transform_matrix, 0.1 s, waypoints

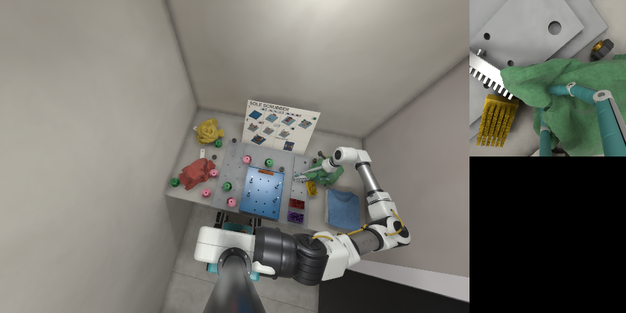R 483 -431 807, -3 10 -99, 28 -96 -10, 91, tips 0 -134 180, 11 2 199, -11 1 198. Base. Camera 43 -2 1919, 40 7 -92, 16 -99 -1
matrix: 0.960 0.277 -0.028 0.483 0.279 -0.956 0.097 -0.431 0.000 -0.101 -0.995 0.807; gripper: 0.091; thumb: 0.000 -0.134 0.180; index: 0.011 0.002 0.199; middle: -0.011 0.001 0.198
base: 0.000 0.000 0.000

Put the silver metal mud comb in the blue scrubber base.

matrix: 0.956 0.293 -0.021 0.483 0.294 -0.953 0.068 -0.433 0.000 -0.071 -0.997 0.825; gripper: 0.076; index: -0.002 -0.001 0.194; middle: 0.002 -0.001 0.194
base: 0.001 0.000 0.000
